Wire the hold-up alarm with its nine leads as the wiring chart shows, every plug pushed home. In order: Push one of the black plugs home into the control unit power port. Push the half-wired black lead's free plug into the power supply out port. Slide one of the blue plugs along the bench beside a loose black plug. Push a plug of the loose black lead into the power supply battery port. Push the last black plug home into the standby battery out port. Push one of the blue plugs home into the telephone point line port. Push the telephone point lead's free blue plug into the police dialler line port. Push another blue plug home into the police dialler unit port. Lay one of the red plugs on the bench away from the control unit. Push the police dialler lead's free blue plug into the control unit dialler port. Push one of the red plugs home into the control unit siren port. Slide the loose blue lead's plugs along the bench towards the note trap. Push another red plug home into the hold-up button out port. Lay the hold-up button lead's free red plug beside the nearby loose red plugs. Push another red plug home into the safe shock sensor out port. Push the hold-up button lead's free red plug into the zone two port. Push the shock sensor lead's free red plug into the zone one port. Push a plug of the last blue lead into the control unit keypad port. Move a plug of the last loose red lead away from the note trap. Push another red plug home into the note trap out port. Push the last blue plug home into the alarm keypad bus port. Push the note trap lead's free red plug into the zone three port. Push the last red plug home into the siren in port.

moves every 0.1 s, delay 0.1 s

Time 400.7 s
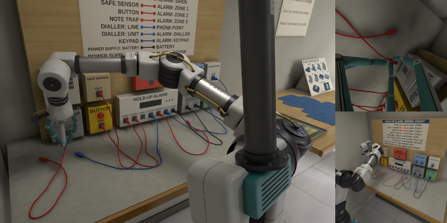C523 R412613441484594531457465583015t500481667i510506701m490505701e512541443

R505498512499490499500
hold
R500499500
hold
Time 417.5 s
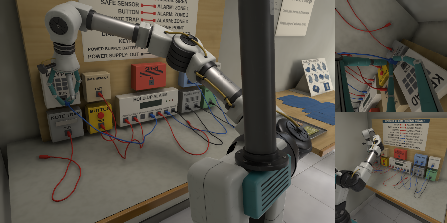C523 R413577446482594528448466579017t500481667i511505701m488506701e514527437

R490498509
R492498507
R496497505
R497497504
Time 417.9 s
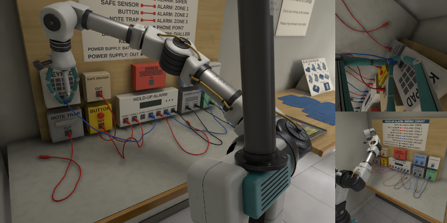C523 R411576449485595526452470582017t500481667i511505701m488506701e509530433

R496498504
R496498504
R496498504
R496498505
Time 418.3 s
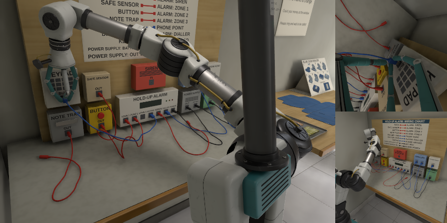C523 R410576451485595526452470582017t500481667i511505701m488505701e507530431

R495499505
R496499505
hold
hold
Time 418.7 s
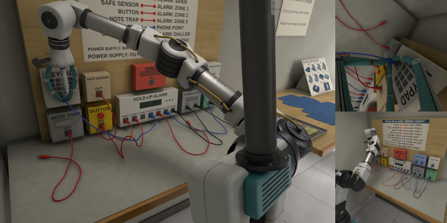C523 R409576452485596526451471582015t500481667i510501700m488501700e506531430

hold
hold
R501500499
R502501496
R503500496
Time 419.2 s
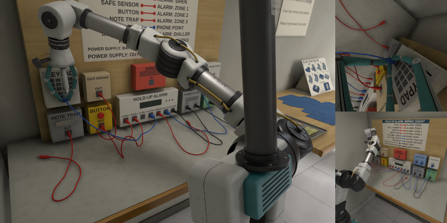C523 R409576452485595526451470582015t500481667i511501700m488502700e506531430

hold
hold
hold
R500499498i506504500m494504500
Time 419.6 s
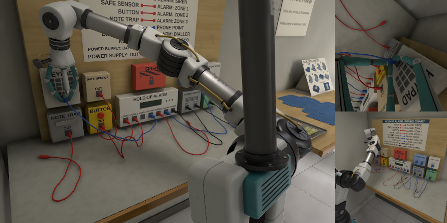C523 R409576452485595526452470582016t500481667i511503701m488504701e507530431

Ri505503499m495503499
hold
Ri505502500m495502500
Ri502502500m498502500
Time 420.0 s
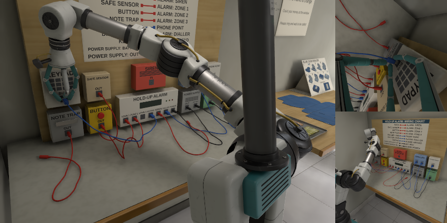C523 R409576452485595526452470582024t500481667i516506700m483507700e507530431

Ri501502500m500502500
Ri499502500
Rm501501500
Ri500501500
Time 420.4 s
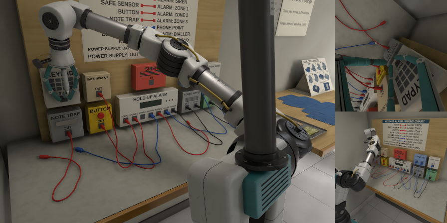C523 R409576451485595526452470582026t500481667i517509700m482509700e507530431

hold
hold
hold
R507489493500497500500
R515480487500494500500
